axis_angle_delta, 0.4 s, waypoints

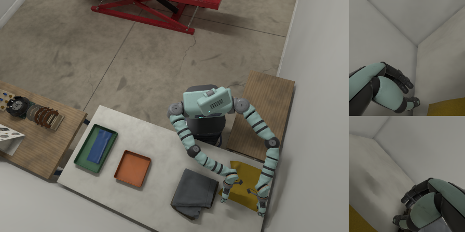R 681 58 80, 25 -12 -96, 87 -41 28, 26, tips 13 20 104, 18 59 105, 4 58 105. L 774 276 71, 27 0 -96, -96 -1 -27, 18, tips 13 -24 105, 18 -55 105, 3 -55 105. Base. Camera 631 -132 1580, -36 -7 -93, 5 99 -10

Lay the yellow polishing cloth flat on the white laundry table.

right position: -13.0 6.7 1.5; rotation: -0.02 -0.09 1.00 26.5; gripper: 2.6; thumb: 0.0 0.0 0.0; index: 0.0 0.0 0.0; middle: -0.1 0.0 0.0
left position: -13.0 5.8 1.5; rotation: 0.09 -0.85 0.52 2.3; gripper: 1.9; thumb: 0.0 -0.1 0.0; index: 0.0 -0.1 0.0; middle: 0.0 0.1 0.0
base: 0.0 0.0 0.0
